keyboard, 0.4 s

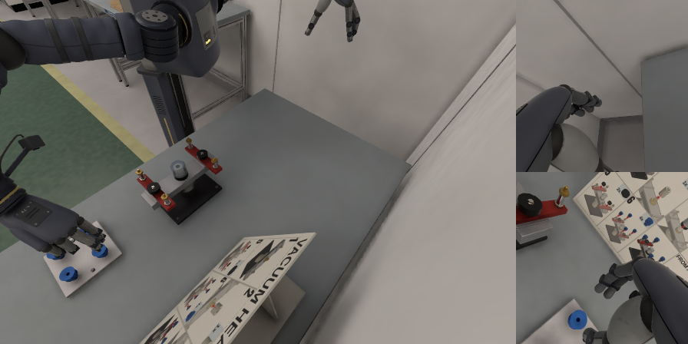R -351 486 200, 0 100 0, 94 0 -34, 47, tips 15 16 124, 24 77 125, 7 78 125, -10 40 67, -21 39 60. L 209 274 717, 0 100 0, -97 0 23, 96, tips 15 12 123, 21 -106 124, 4 -106 125, -13 -107 122, -28 -104 102. Base. Camera 587, 2 78 62, 100 -3 0

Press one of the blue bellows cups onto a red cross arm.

R> a1 f23
